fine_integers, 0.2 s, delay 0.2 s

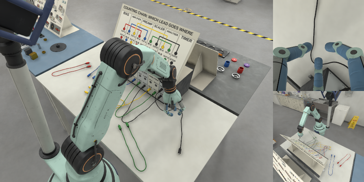R 472 -106 123, 5 -32 -95, -12 94 -33, 30, tips 0 -23 147, 20 12 146, -20 12 147. Base. Camera -130 -355 925, 52 46 -72, 66 -75 0
47174,-10566,12269,-2020,30645,-5125,3018,0,-2307,14697,1984,1160,14649,-2011,1161,14654,0,0,0

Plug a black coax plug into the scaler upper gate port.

45081,-15447,10584,5343,32195,-6892,3029,0,-2305,14702,1982,1133,14621,-1991,1142,14645,-3,-1,-1
